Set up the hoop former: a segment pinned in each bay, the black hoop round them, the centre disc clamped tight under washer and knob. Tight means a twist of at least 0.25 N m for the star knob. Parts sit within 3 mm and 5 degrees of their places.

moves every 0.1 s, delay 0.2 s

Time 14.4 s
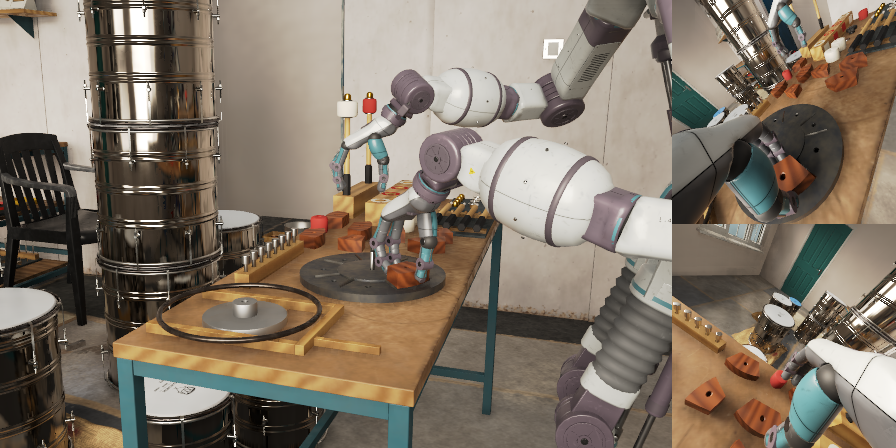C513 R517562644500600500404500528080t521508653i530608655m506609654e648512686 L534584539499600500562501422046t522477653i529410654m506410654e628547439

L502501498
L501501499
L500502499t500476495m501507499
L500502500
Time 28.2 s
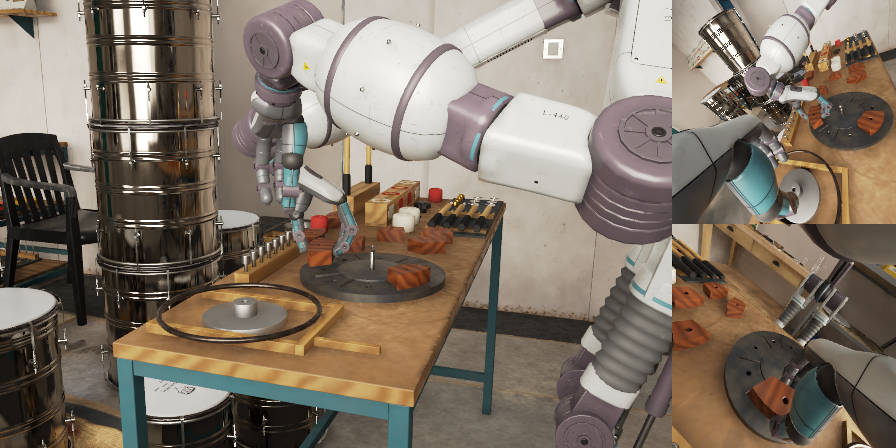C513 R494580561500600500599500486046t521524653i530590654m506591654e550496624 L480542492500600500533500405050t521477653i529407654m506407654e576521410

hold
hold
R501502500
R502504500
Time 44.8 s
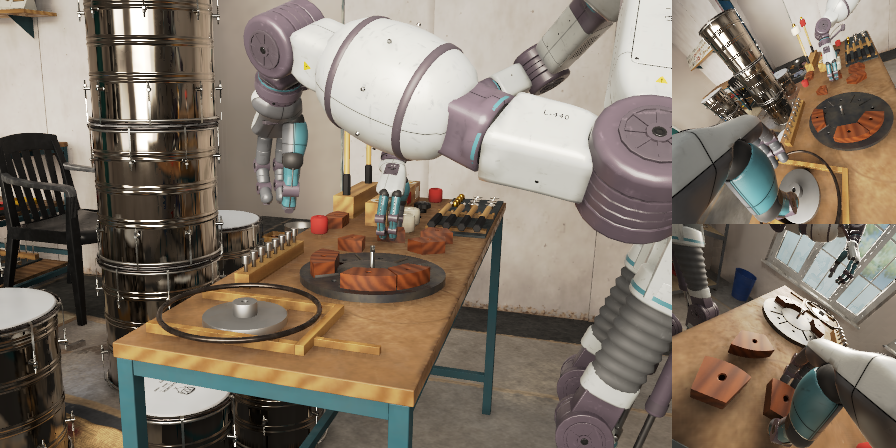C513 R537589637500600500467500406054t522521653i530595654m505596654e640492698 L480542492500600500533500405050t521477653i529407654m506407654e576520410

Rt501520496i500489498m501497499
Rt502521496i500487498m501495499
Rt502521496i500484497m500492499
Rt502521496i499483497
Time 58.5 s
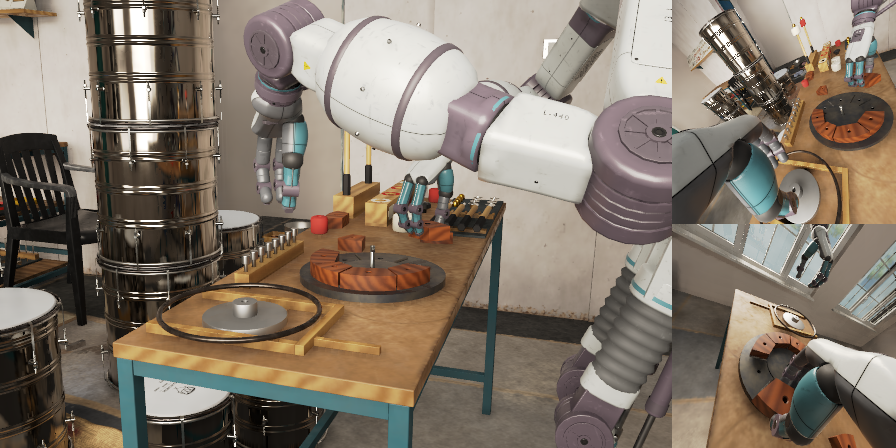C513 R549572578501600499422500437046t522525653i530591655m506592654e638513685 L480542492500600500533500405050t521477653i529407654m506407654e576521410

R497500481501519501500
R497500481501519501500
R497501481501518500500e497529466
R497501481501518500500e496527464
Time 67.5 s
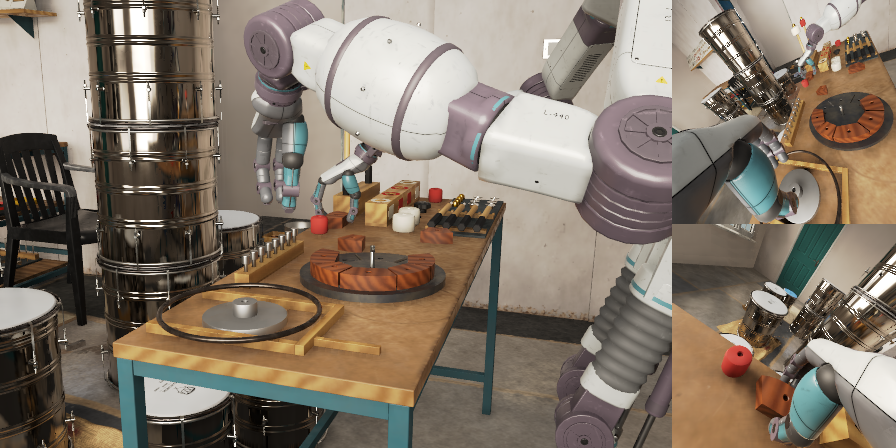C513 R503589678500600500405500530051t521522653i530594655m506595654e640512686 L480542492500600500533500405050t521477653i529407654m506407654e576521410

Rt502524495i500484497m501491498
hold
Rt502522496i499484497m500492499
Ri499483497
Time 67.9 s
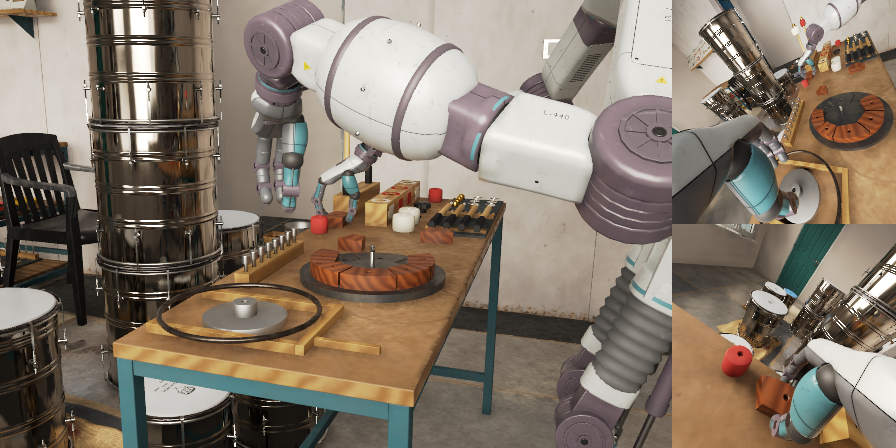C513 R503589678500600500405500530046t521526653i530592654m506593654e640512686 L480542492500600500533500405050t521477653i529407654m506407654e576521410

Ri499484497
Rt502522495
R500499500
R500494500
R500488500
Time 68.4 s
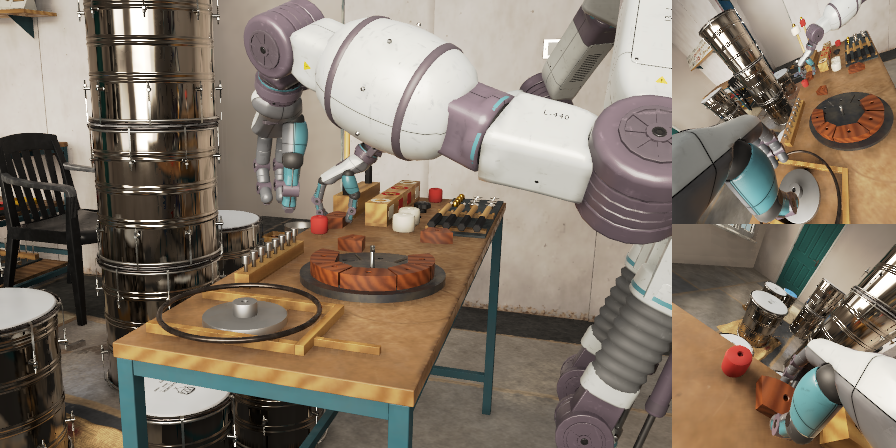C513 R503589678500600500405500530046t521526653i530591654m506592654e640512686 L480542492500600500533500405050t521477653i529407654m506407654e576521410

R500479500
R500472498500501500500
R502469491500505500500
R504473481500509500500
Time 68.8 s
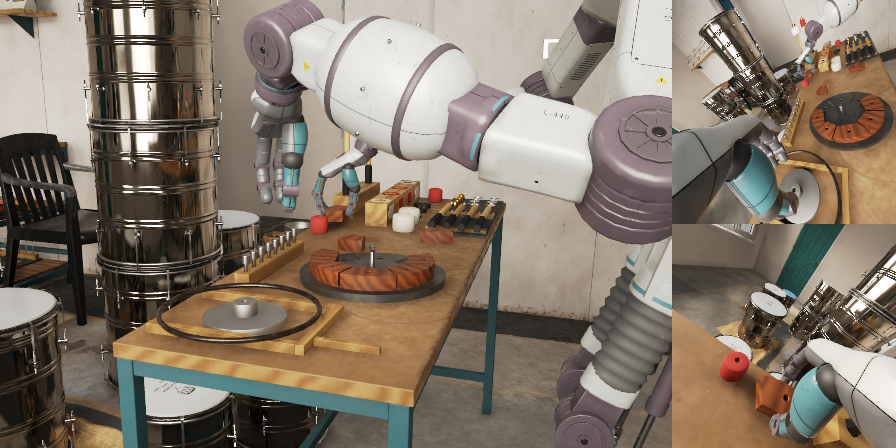C513 R503583678500600500405500531046t521526653i530591654m506592654e641511687 L480542492500600500533500405050t521477653i529407654m506407654e576521410

R507481470500513499500
R508487464500516499500e496515489
R509494462500518500500e494519484
R509498461500518500500e491523480
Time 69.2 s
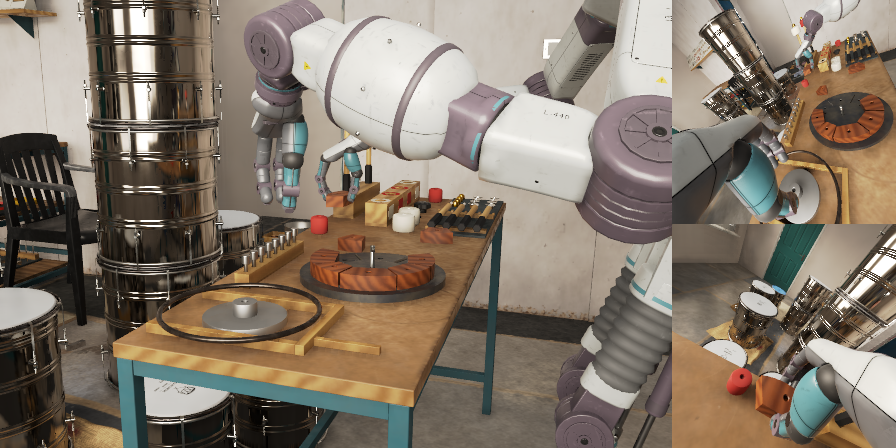C513 R505572669500600500410500544046t521526653i530591654m506592654e642511686 L481542492500600500533500405050t521477653i529407654m506407654e576521410

R510500460500518499500e488525476
R510502459501518499500e486527474
R508500459501518499500
R509501459500518499500
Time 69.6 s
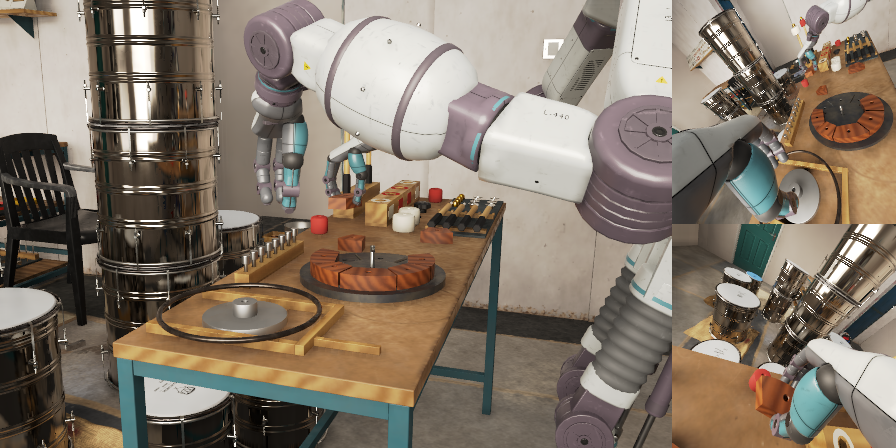C513 R509571653499600499424500565046t521526653i530591654m506592654e639520679 L481542492500600500533500405050t521477653i529407654m506407654e576521410

R509501459500518499500
R510501459501518499500
R510501459501518499500e479523464
R509500459501519499500e479521463
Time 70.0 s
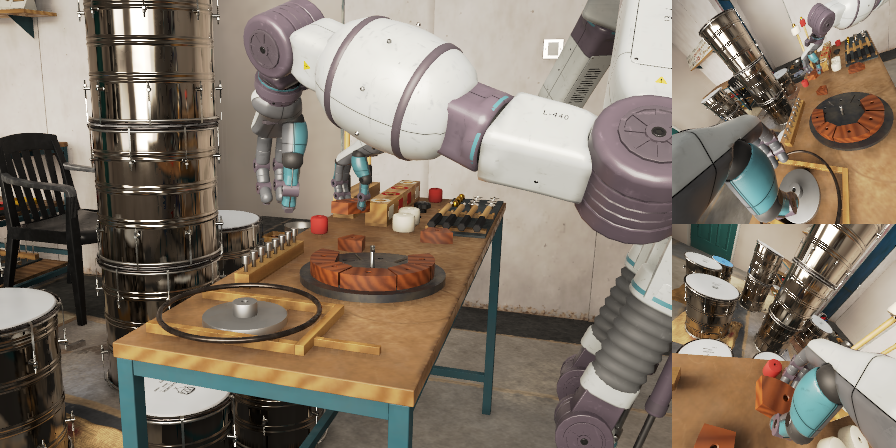C513 R513571637499600499444500583046t521526653i530591654m506592654e633531667 L480542492500600500533500405050t521477653i529407654m506407654e576521410

R509501459500519499500e479520460
R507500459500517499500e482522454
R502499466500511500500e496533434
R502499479500508499500e512542410
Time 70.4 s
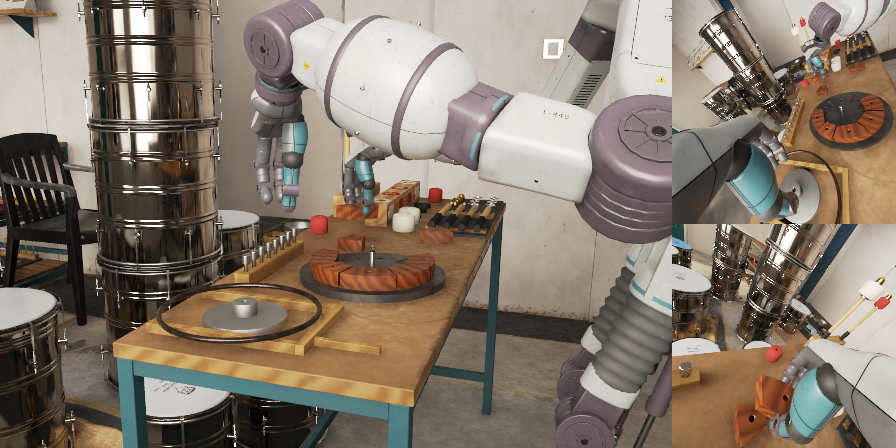C513 R516571621499600499467500595046t521526653i530591654m506592654e626540652 L480542492500600500533500405050t521477653i529407654m506407654e576520410

R507503489501507498500e516534416
R508503491502506498500e509518446
R504502490502505500500e502508468
R502502489501505500500e500506471
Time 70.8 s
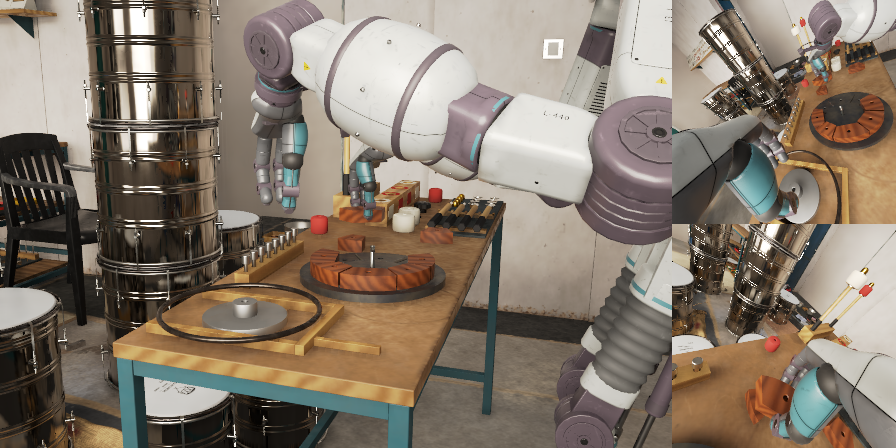C513 R518571613500600499479501598046t521526653i530591654m506592654e628554621 L480542492500600500533500405050t521477653i529407654m506407654e576521410

R502502487500506500500e501506465
R505500477500509500500e501507441
R508500467501514500500e502505418
R510501460501517499500e501499407
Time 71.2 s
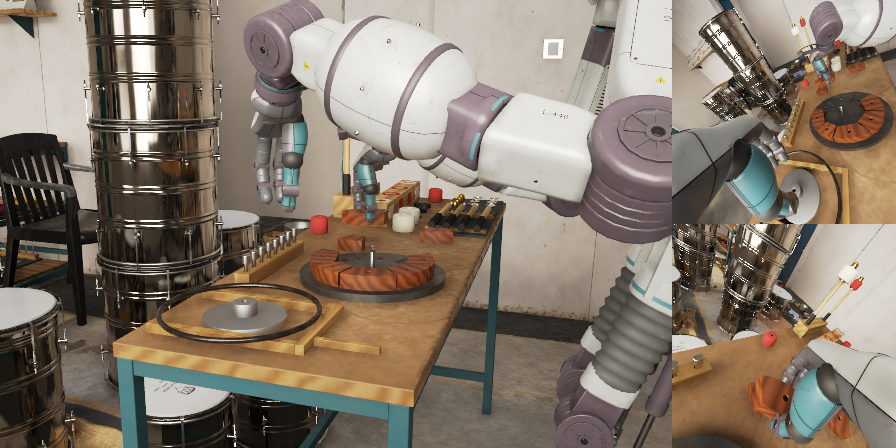C513 R519572608500600499487501599046t521526653i530591654m506592654e628557608 L480542492500600500533500405050t521477653i529407654m506407654e576521410

R509501459501518499500e499492412
R509504460501518500500e500488422
R509509462501517500500e501486434
R507514471501513500500
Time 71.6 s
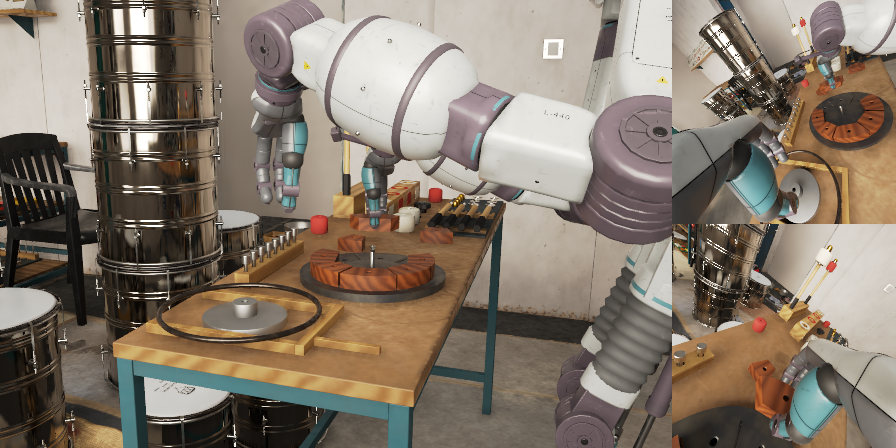C513 R523572592500600499511501599046t521526653i530591654m506592654e629557573 L480542492500600500533500405050t521477653i529407654m506407654e576520410

R504519481501509499500e502495482
R502520492e502501501
R500516498e502503508
R500510501500500500500e502502507
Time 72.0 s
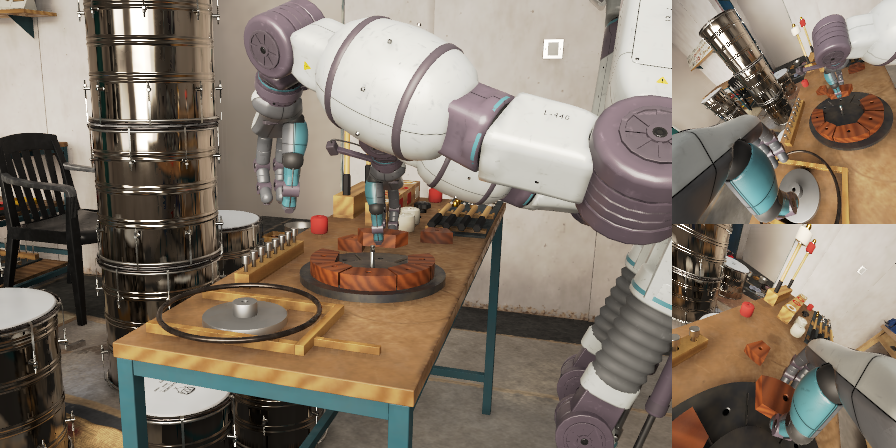C513 R526578582500600500528500596046t521526653i530591654m506592654e629552555 L481542492500600500533500405050t521477653i529407654m506407654e576521410

Re501501503
hold
hold
R499501499
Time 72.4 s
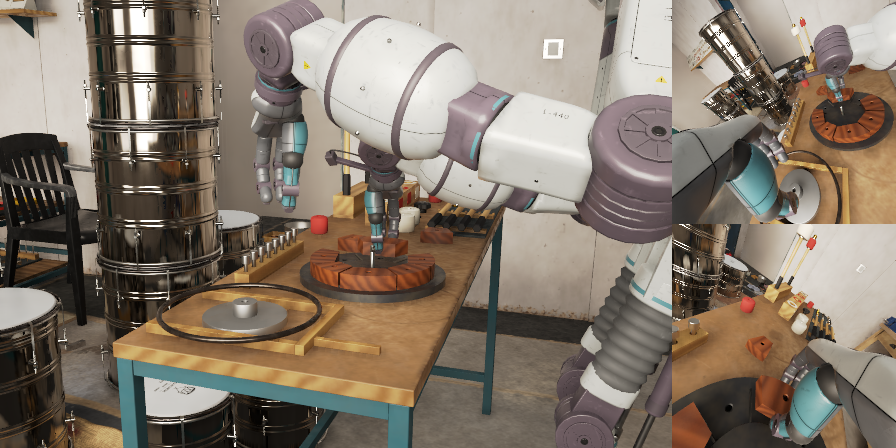C513 R526582582500600500528500596046t521526653i530591654m506592654e630553557 L480542492500600500533500405050t521477653i529407654m506407654e576520410

R499504499500499500500e501502507
R500506500e501503510
R500505501e501502508
R500503499e501501503
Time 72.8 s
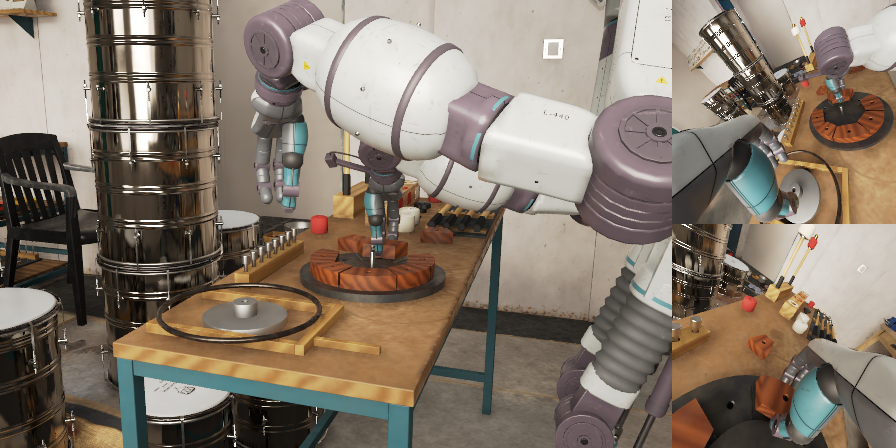C513 R525583582500600500527500596046t521526653i530591654m506592654e630554558 L480542492500600500533500405050t521477653i529407654m506407654e576521410

R499502499
R500502499
R499500498
R499500497
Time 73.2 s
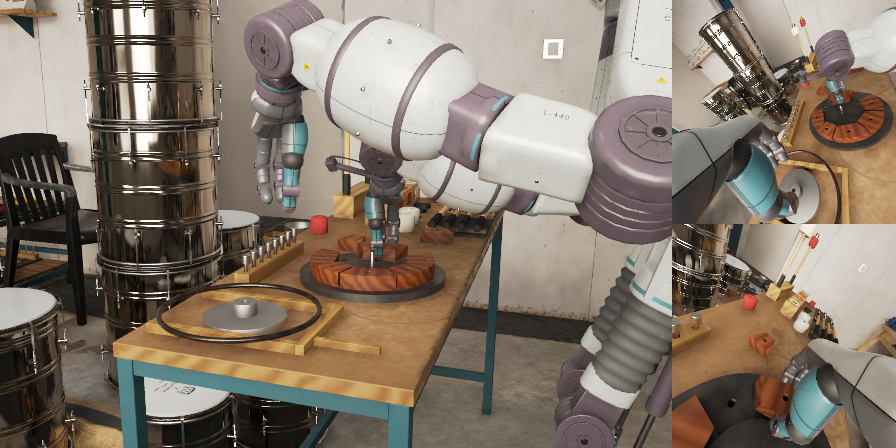C513 R525585581500600500527500596046t521526653i530591654m506592654e630554560 L481542492500600500533500405050t521477653i529407654m506407654e576521410

hold
R500500499
R500500499
hold
hold
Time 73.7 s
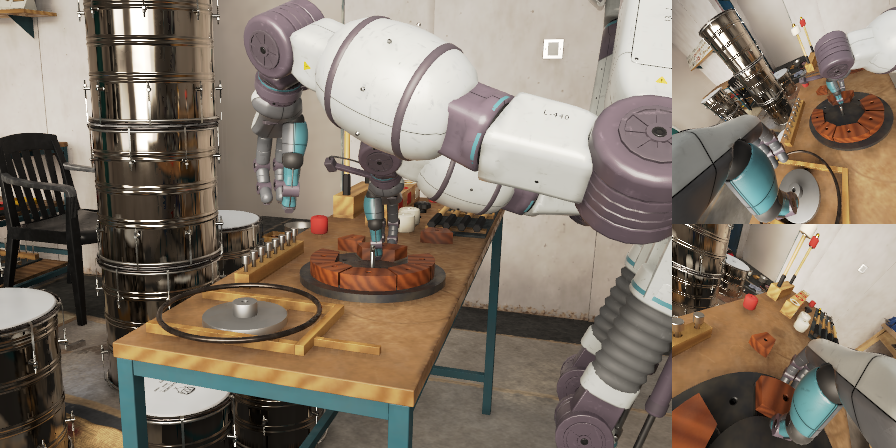C513 R525585581500600500527500596046t521526653i530591654m506592654e630554559 L480542492500600500533500405050t521477653i529407654m506407654e576521410

Rt501517497i500488498m500494498
Rt500506499i500496499m500498499
Rt500499500i500501500m500501500
hold
Rt500499500i500501500m500501500
Rm500501500
Rt500497500i500503500m500503500
Rt500492500i500507500m500506500
Rt501489500i500510500m500509500
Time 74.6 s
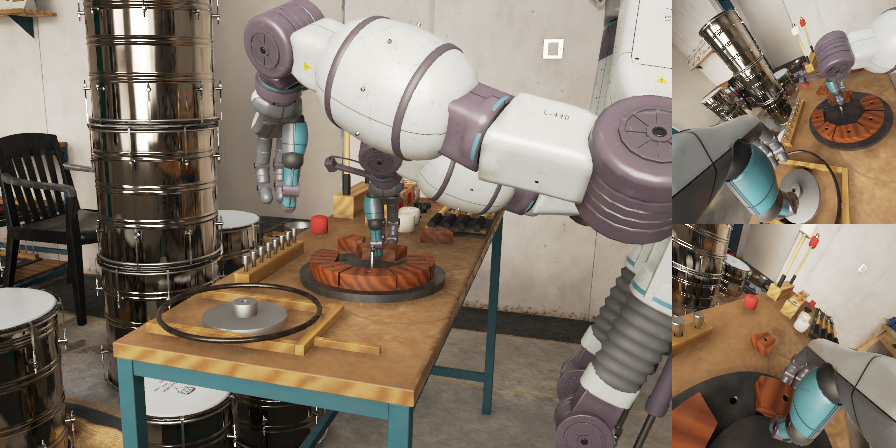C513 R525585580500600500527500596050t521523653i530594655m505594654e630554559 L480542492500600500533500405050t521477653i529407654m506407654e576521410

Rt501493500i500506500m500506500
hold
hold
R500499500
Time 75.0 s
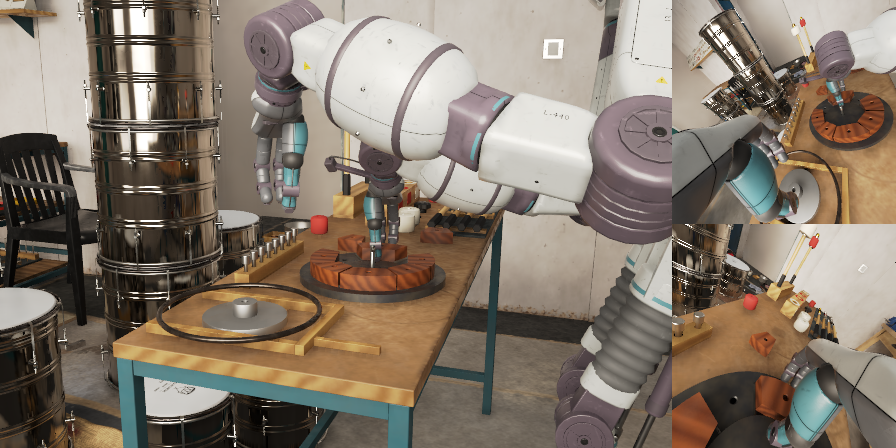C513 R525585580500600500527500596068t521514653i530603655m505602654e630554559 L480542492500600500533500405050t521477653i529407654m506407654e576521410

R500494500e500499496
R500487500e499497490
R499478501e497494482
R498471504500501500500e493492478
R495471514500503500500e487491482
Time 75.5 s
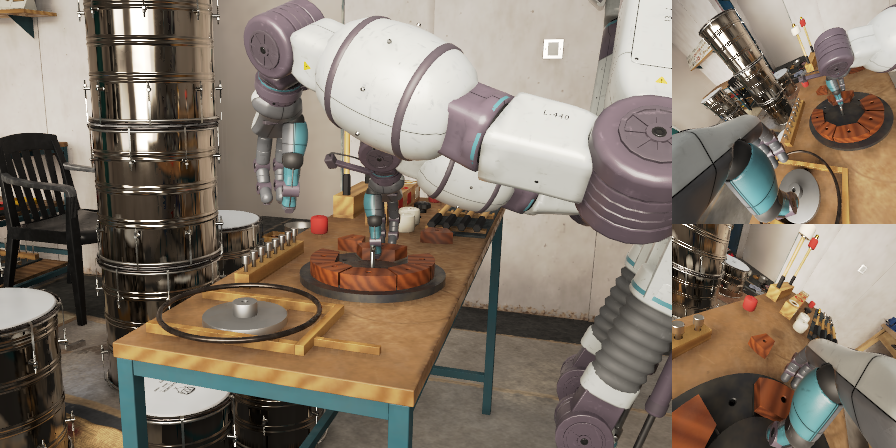C513 R525582580500600500527500596068t521514653i530603655m505602654e630553557 L480542492500600500533500405050t521477653i529407654m506407654e576521410

R491475525500504500500e481492490
R487485534500506500500e476494501
R484495539501507500500
R484500541501507500500
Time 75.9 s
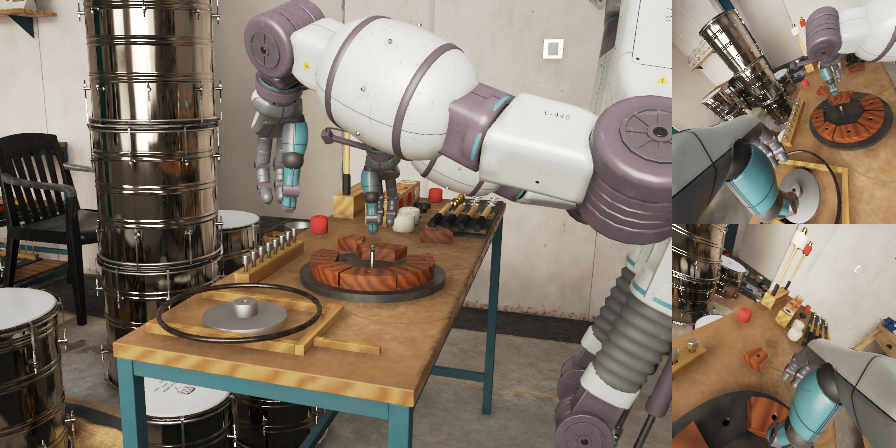C513 R523571586500600499530501595068t521514653i530603655m505602654e625550550 L480541492500600501533500405050t521477653i529407654m506407654e576520410

R484500541501507500500
R484502540500507500500
R485507537500507500500e478500524
R488519529501505500500e489504530
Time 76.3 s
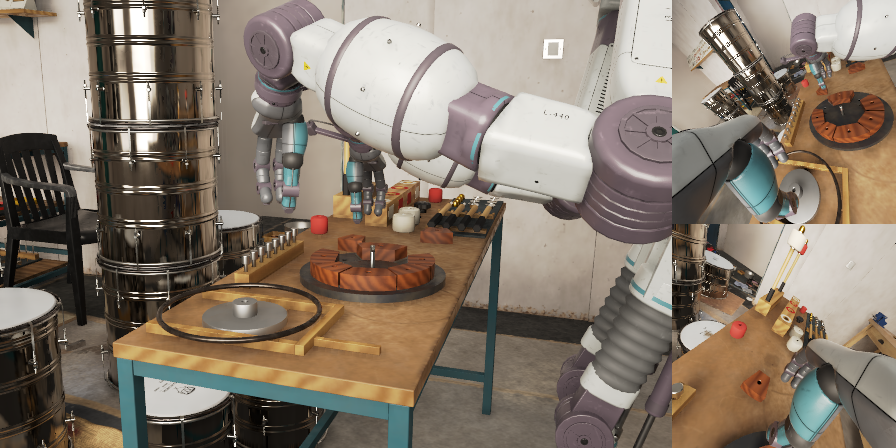C513 R518570600500600500538500592068t521514653i530603655m505602654e614549556 L480542492500600500533500405050t521477653i529407654m506407654e576521410

R492531521501503501500e500508534
R496534511e507509532
R500532503500501501500e509509529
R501524499e508506522
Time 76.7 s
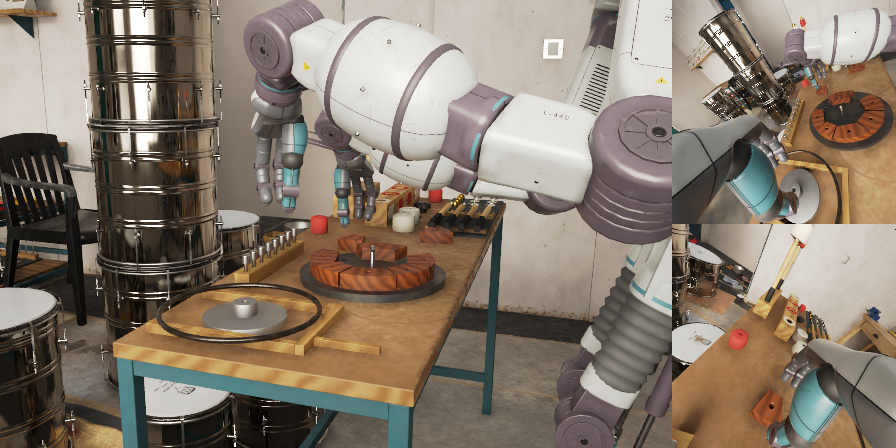C513 R512577615501600500547500589068t522514653i530603655m505602654e608550567 L480542492500600500533500405050t521477653i529407654m506407654e576521410

R500517499e505504516
R499509500e502501508
hold
hold
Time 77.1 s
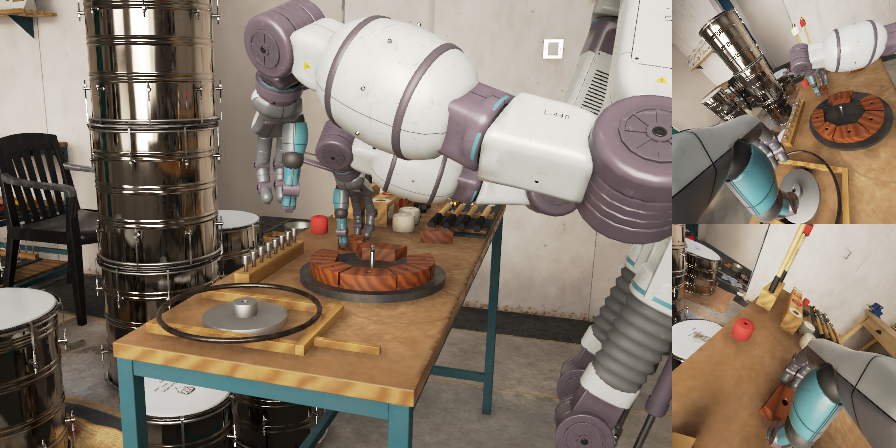C513 R511587616500600500547500588068t522514653i530603655m505602654e611552577 L480541492500600500533500405050t521477653i529407654m506407654e576520410

Rt500504500i500498500m500498500
Rt500507500i500495500m500495500
Rt500510500i500492500m500492500
Rt500511500i500490500m500490500
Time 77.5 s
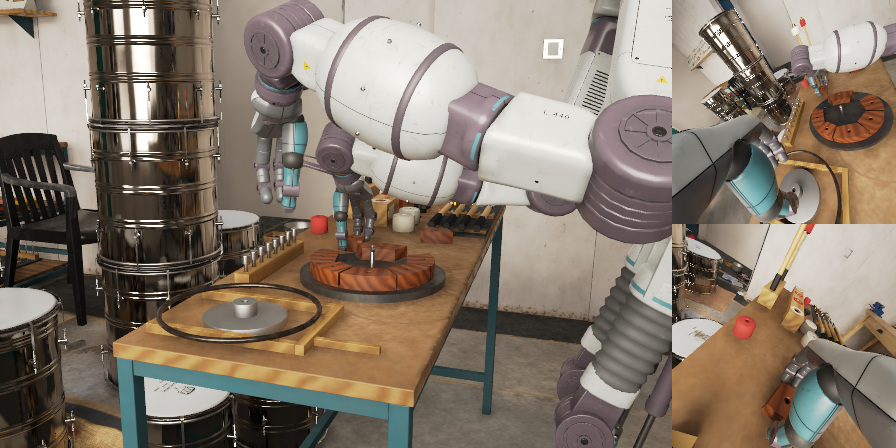C513 R511589616500600500547500588067t522514653i530602655m505602654e611552578 L480542492500600500533500405050t521477653i529407654m506407654e576521410

Rt500499500i500499500m501500500
Rt500505499i500496499m500499499
Rt501513498i500492499m500496499
Rt502523495i500485497m500491498
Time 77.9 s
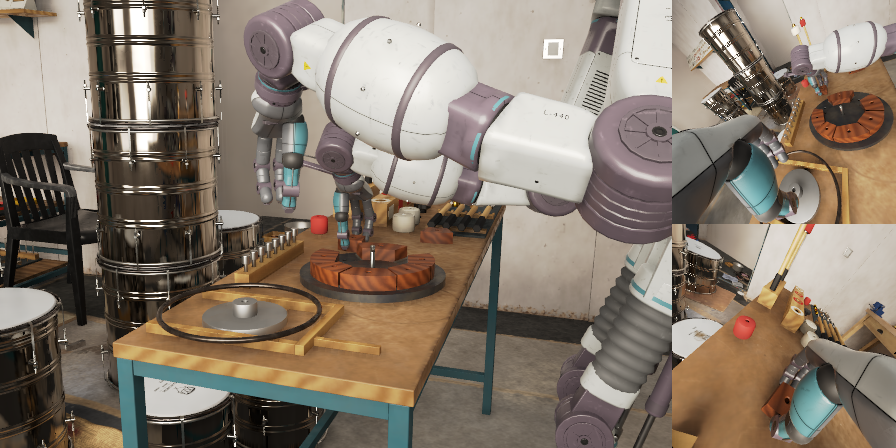C513 R511589616500600500547500588050t522523653i530594655m506594655e611552578 L480542492500600500533500405050t521477653i529407654m506407654e576521410

Rt502521496i499485498
Rt501522495i499484497m500492498
hold
hold
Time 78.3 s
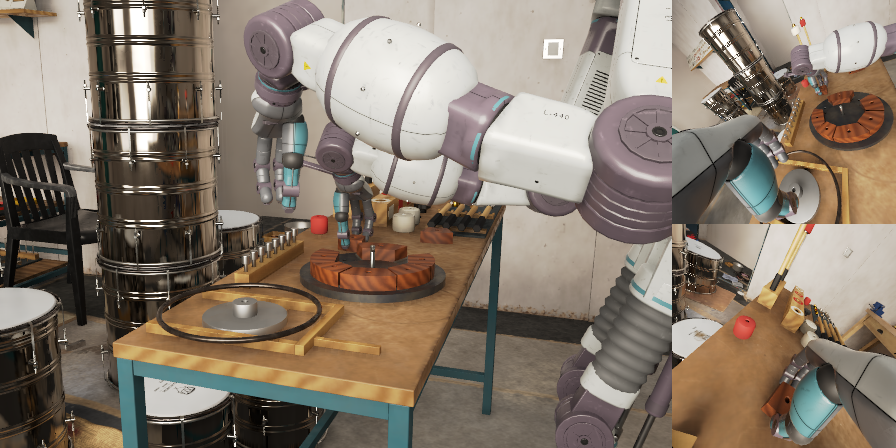C513 R511589616500600500547500588046t522526653i530592654m506593654e611552578 L480542492500600500533500405050t521477653i529407654m506407654e576521410

R500494499e499499495
R500487499e497498489
R500478500e494496481
R501473500500499499500e494495479
R503471496500493500500e501498488
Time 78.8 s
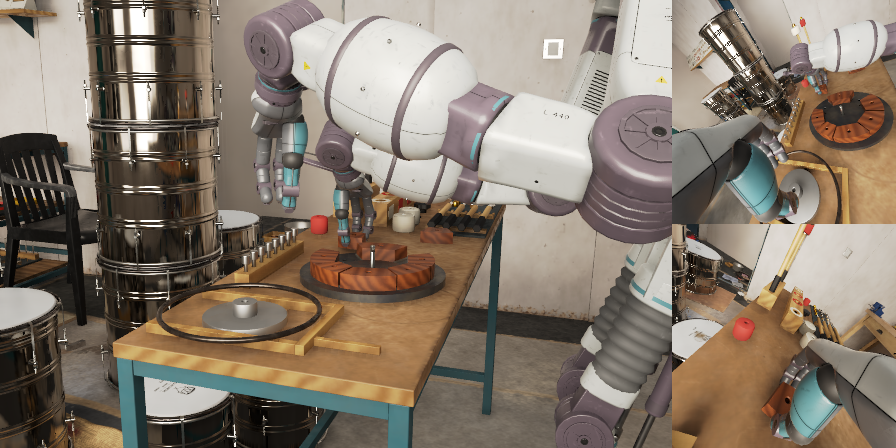C513 R511586615500600500547500588046t521526653i529592654m505593654e611552576 L480542492500600500533500405050t521477653i529407654m506407654e576521410

R505476492501487500500e512504501
R508484490501483500500e520509515
R508490489500481500500e522511524
R508494489500481500500e523510531
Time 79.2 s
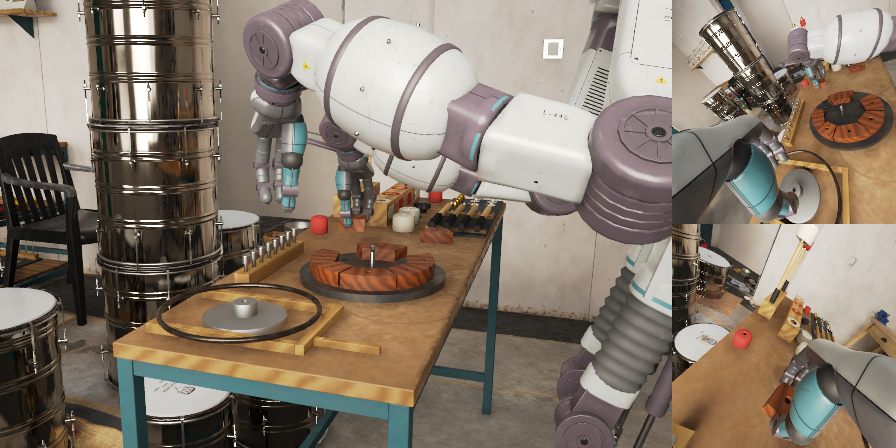C513 R512575614500600500539500592046t521526653i529592654m505593654e611552571 L480542492500600500533500405050t521477653i529407654m506407654e576521410

R507497489500481500500e522509534
R507498489499481500500e521507536
R508500489499481499500e520506536
R508500489499481500500e520505530
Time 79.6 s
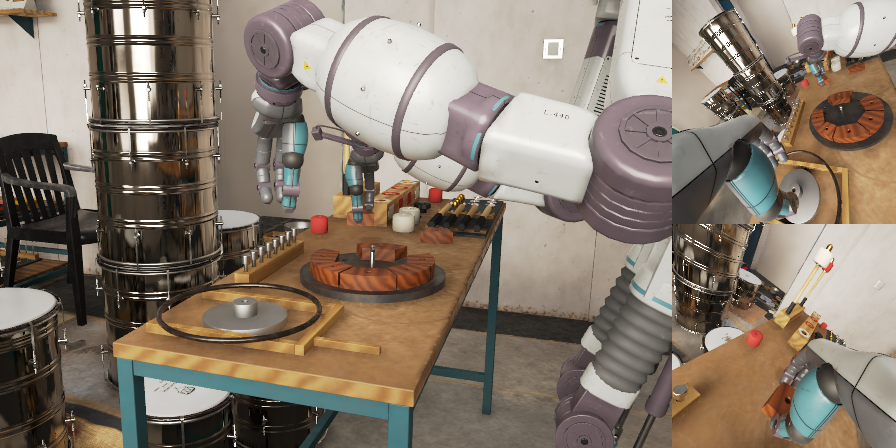C513 R515572609500600501513499599046t521526653i529592654m505593654e621556582 L480542492500600500533500405050t521477653i529407654m506407654e576520410

R508501489499481500500e521504522
R508501489499481500500e521503517
R508500489499481500500e520502516
R508500488499481500500e520501517
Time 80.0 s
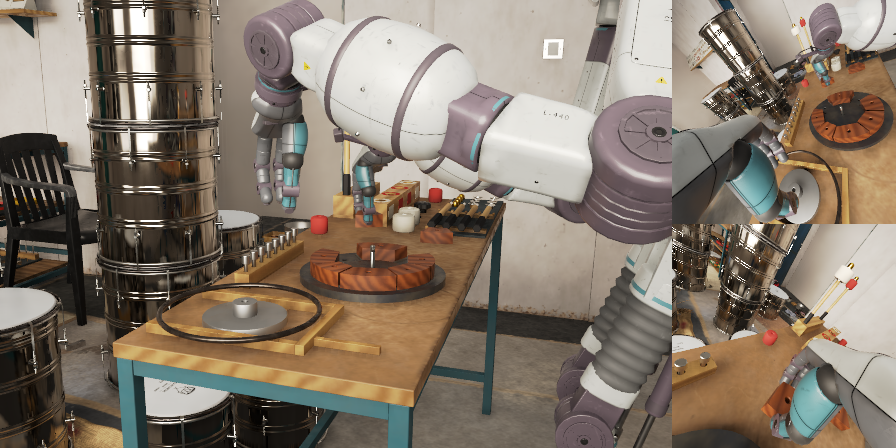C513 R519572605500600501485499599046t521526653i529592654m505593654e629558595 L481542492500600500533500405050t521477653i529407654m506407654e576521410

R507500489499481500500e519501518
R507500489499481500500e519500519
R508501490499482500500e518500520
R508499490500482501500
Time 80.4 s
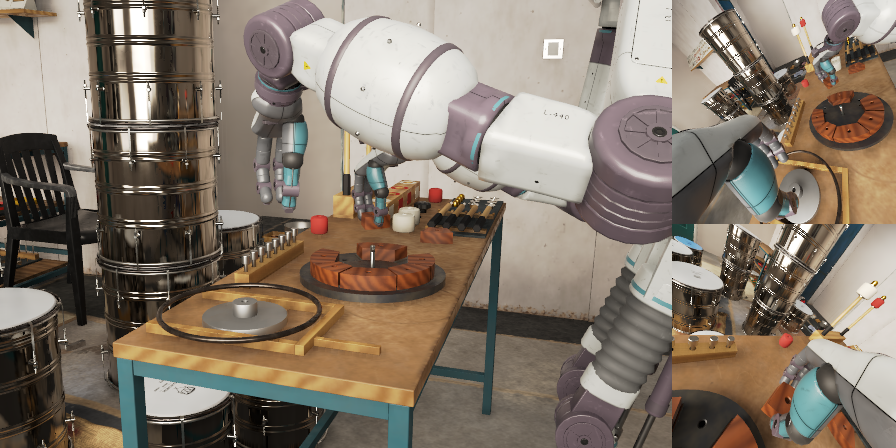C513 R522572600500600500459500591046t521526653i529592654m505593654e637559602 L480542492500600500533500405050t521477653i529407654m506407654e576521410

R508500489500481500500
R508500489499481500500
R507500489499481500500e517498513
R507500489499481500500e517498512
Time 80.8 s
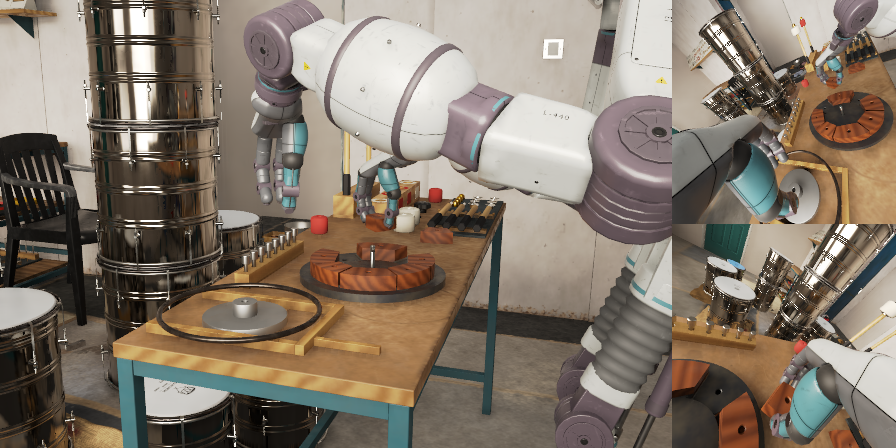C513 R525572595500600501436499577046t521526653i529592654m505593654e644558610 L480542492500600500533500405050t521477653i529407654m506407654e576521410

R507499489499481500500e514496517
R508500489499481500500e513495523
R508501490499482500500e511494524
R508501490499482500500
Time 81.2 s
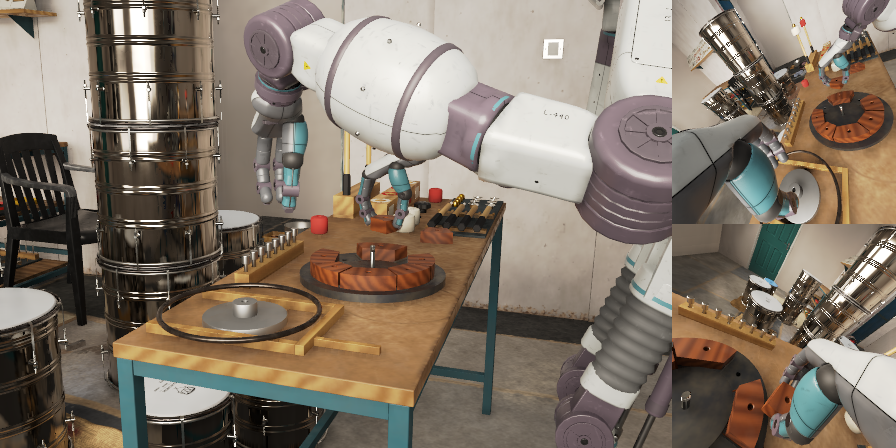C513 R528572590500600501418500557046t521526653i529592654m505593654e650557616 L480542492500600500533500405050t521477653i529407654m506407654e576521410

R507500489499481500500
R507500489499481500500
R507500490499481500500
R507500490499481500500
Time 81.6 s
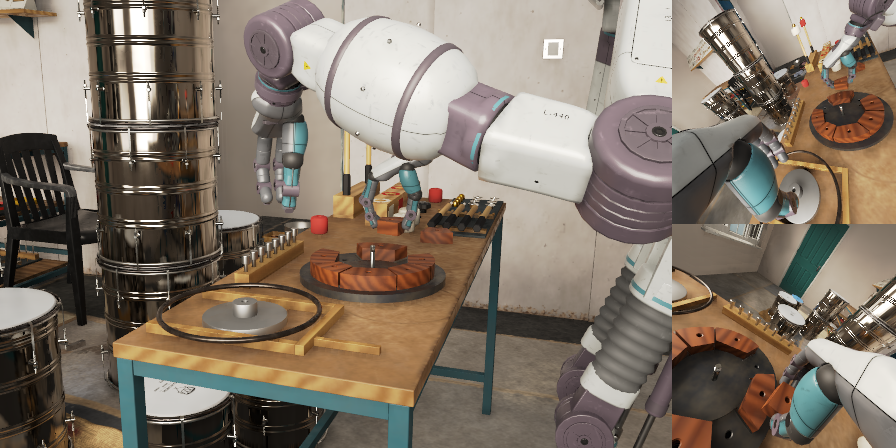C513 R531572586500600501406500533046t521526653i529592654m505593654e654554626 L480542492500600500533500405050t521477653i529407654m506407654e576521410

R507500489499481500500
R507500489499481500500
R507500490499481500500
R507500490499481500500e496488527
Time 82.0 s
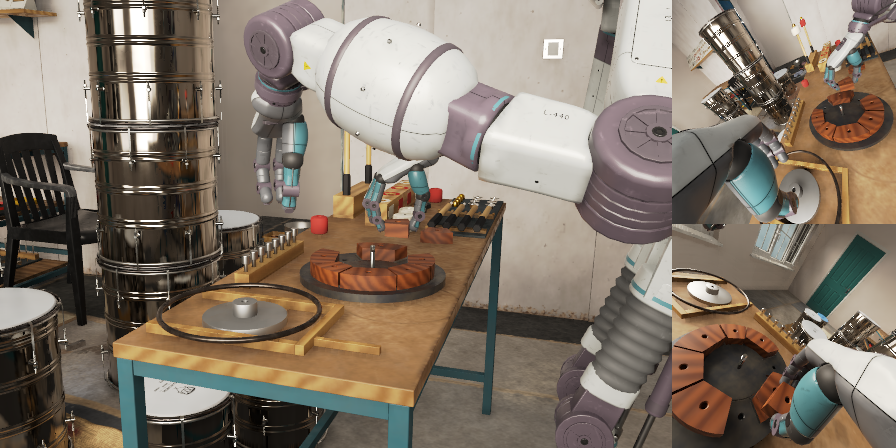C513 R534572581500600501400500506046t521526653i529592654m505593654e656551636 L480542492500600500533500405050t521477653i529407654m506407654e576521410

R507500490499482500500e494487526
R507501490499482499500e493488524
R507502489499481499500
R507505489499481500500
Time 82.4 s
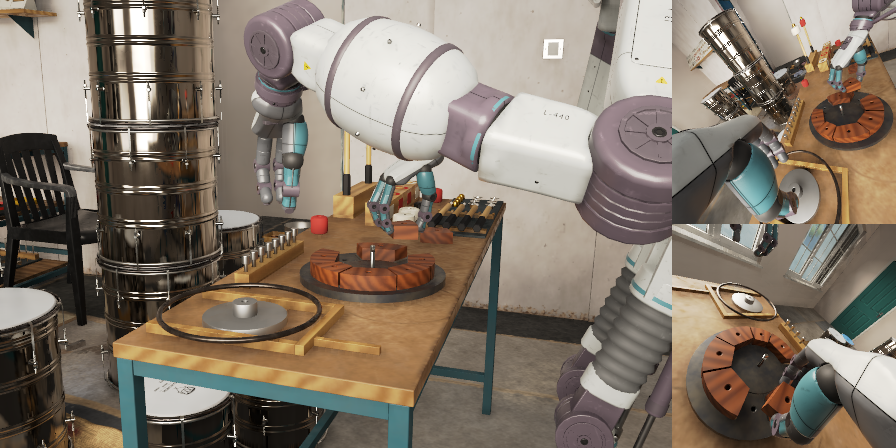C513 R537572577500600501402500479046t521526653i529592654m505593654e654546646 L480542492500600500533500405050t521477653i529407654m506407654e576521410

R507508490499482500500
R505514492499486499500
R503518495499490499500
R501519497
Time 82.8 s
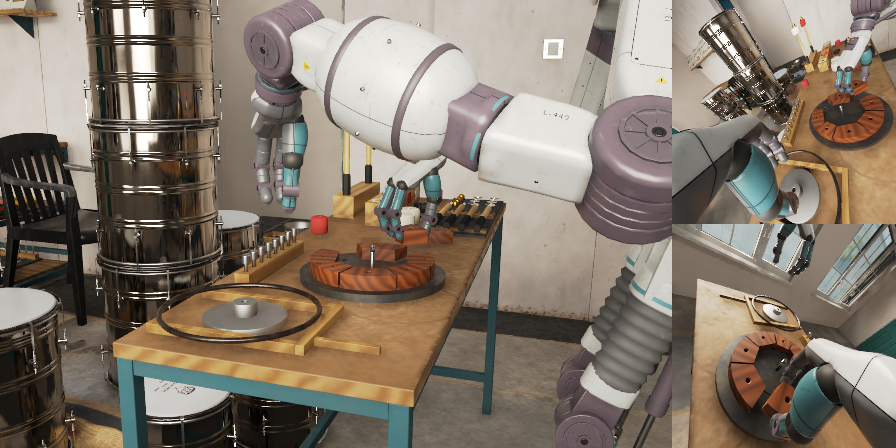C513 R541574572499600501411500454046t521526653i529592654m505593654e652542654 L480542492500600500533500405050t521477653i529407654m506407654e576521410

R501516500500498500500
R501509500
hold
hold
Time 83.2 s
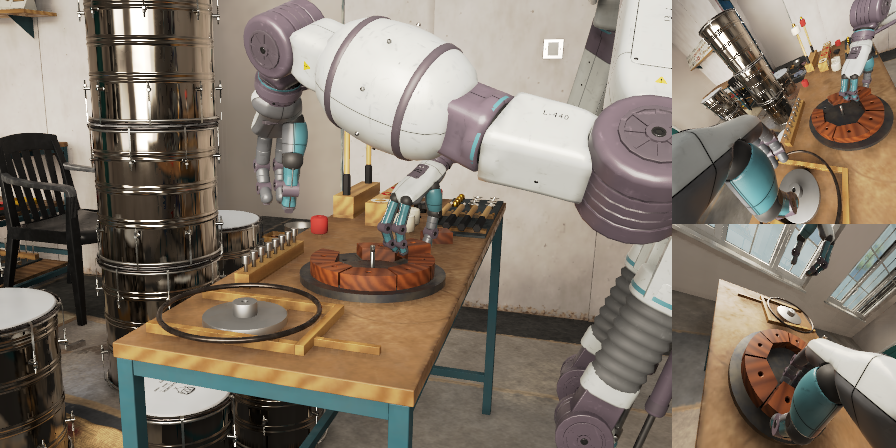C513 R541581570500600500416500446046t521526653i529592654m505593654e651541655 L480542492500600500533500405050t521477653i529407654m506407654e576521410

hold
R499503500
R498505500
R499506500
R500505501
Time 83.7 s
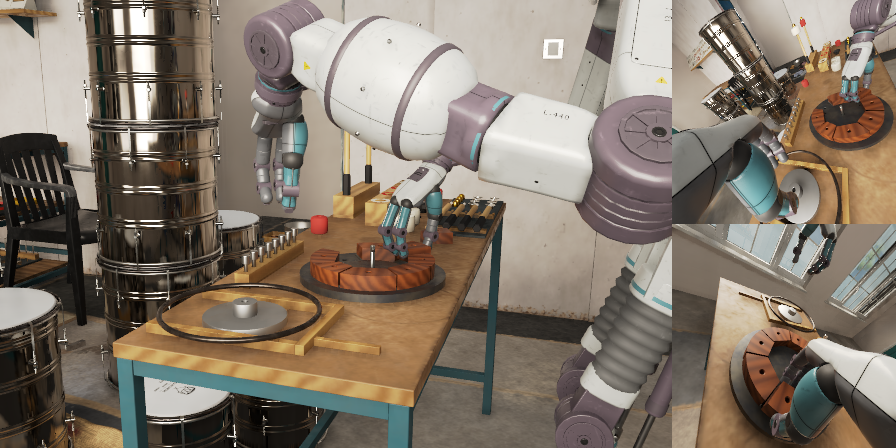C513 R541582570500600500416500445046t521526653i529592654m505593654e652541655 L480542492500600500533500405050t521477653i529407654m506407654e576521410

R500504500
R499503500
R498501499
R498500498
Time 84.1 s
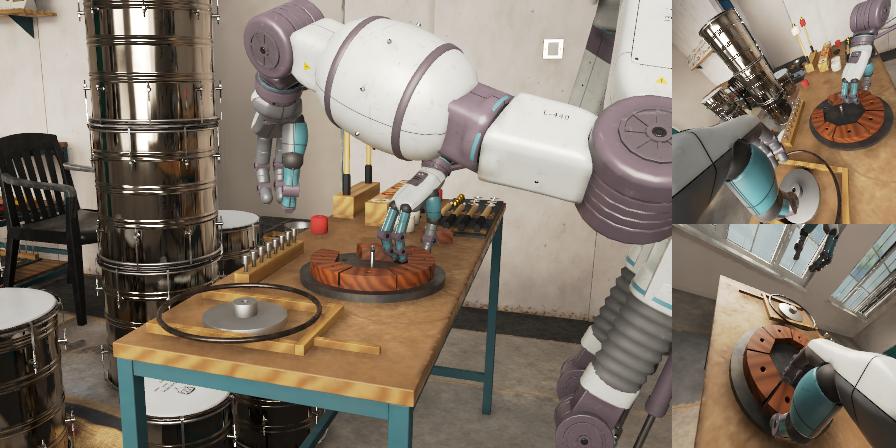C513 R541584571500600500416500445046t521526653i529592654m505593654e652541655 L480542492500600500533500405050t521477653i529407654m506407654e576521410

R498500498
R498500499
hold
hold
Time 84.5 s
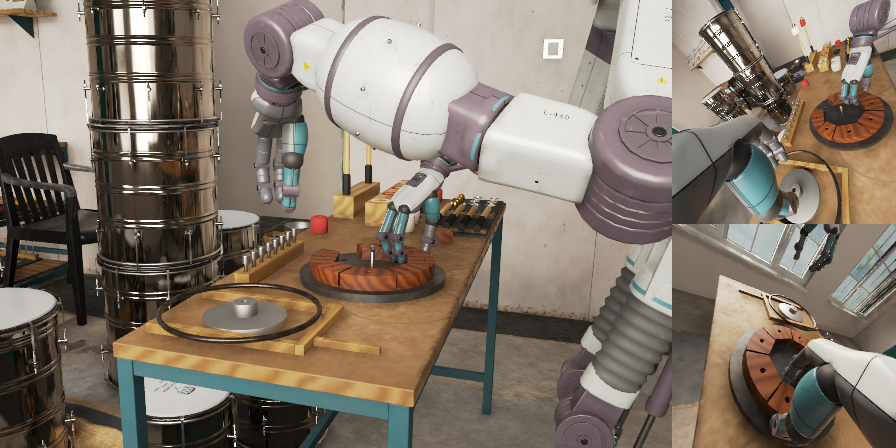C513 R540585570500600500416500445046t521526653i529592654m505593654e651542654 L480542492500600500533500405050t521477653i529407654m506407654e576521410

hold
Rt501511498i500492499m500496499
Rt500499500i500499500m500499500
Ri500501500m500501500
hold
Rt500501500i500501500m500502500
Rt500499500i500501500
Rt500495500i500505500m500505500
Rt500490500i500510500m500508500
Ri500508500
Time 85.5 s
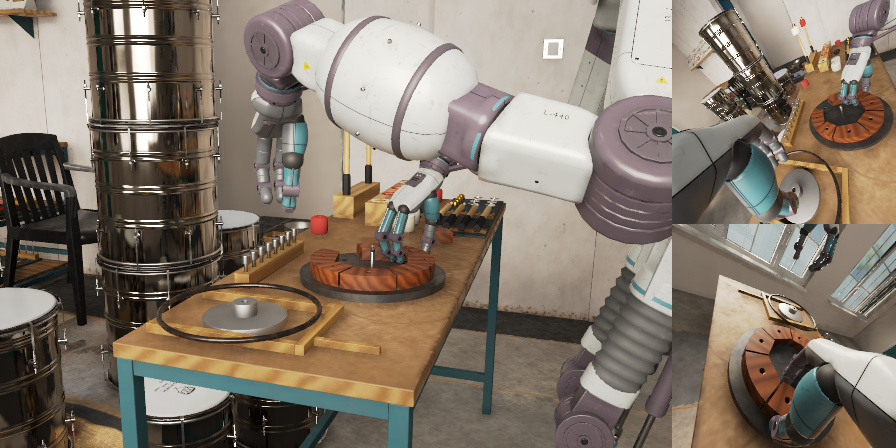C513 R540585570500600500416500445051t521523653i529594654m505595654e651542654 L480542492500600500533500405050t521477653i529407654m506407654e576521410

Ri500504500m501503500
Rt500498500
hold
R500497500t500501500i500499500
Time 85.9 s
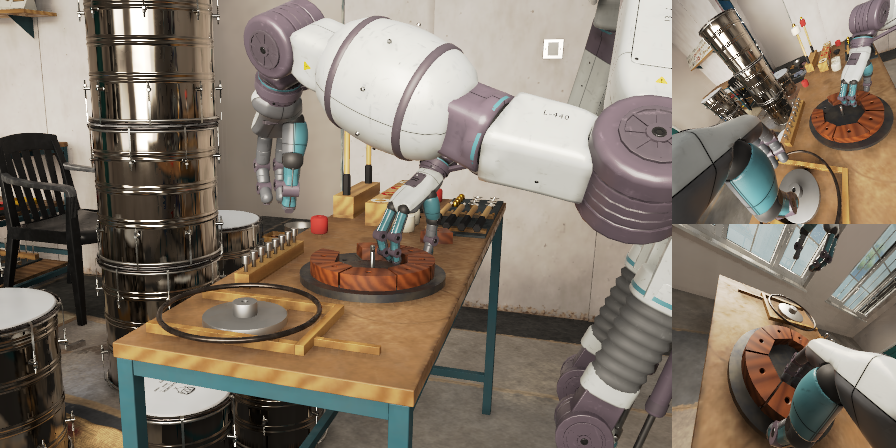C513 R540585570500600500416500445068t521514653i530603654m506602654e651542654 L480542492500600500533500405050t521477653i529407654m506407654e576521410

R500491500
R500482501
R501474503500499500500i500499500
R504471511500496500500
R508473523500492500500
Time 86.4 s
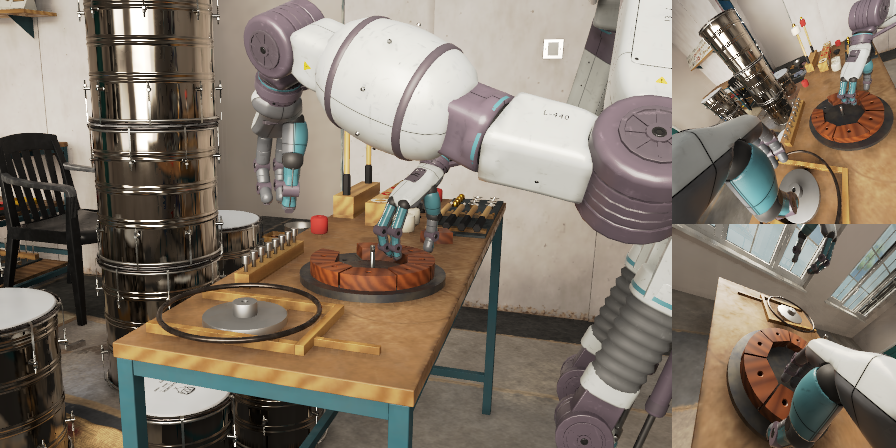C513 R540581570500600500416500445067t521514653i530602654m506602654e650541654 L480542492500600500533500405050t521477653i529407654m506407654e576521410

R512480534500489500500
R514490540499487499500
R515498543499486499500
R514500544500485499500
